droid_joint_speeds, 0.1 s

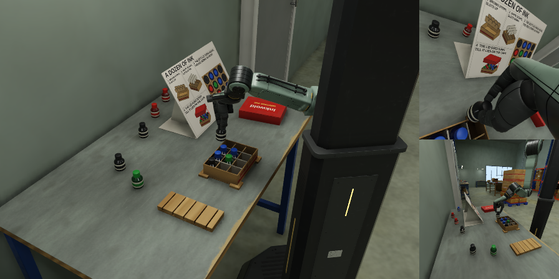R joints -84 -13 122 -36 -96 66, 227 323 137, 0 1 -100, 98 17 1, 9, tips 19 35 149, 21 73 150, 9 54 76, -14 51 67. Torso joints 839. Base. Camera -911 483 842, 82 -8 -56, -11 -99 -1

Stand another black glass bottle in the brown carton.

[-0.07, -0.18, 0.04, -0.01, 0.07, 0.14, 1.00, 0.000, 0.000, 0.000, 0.000, 0.000, 0.000, 0.000, 0.000, 0.000, 0.000, 0.000, 0.000, 0.000, 0.000, 0.000, 0.00]
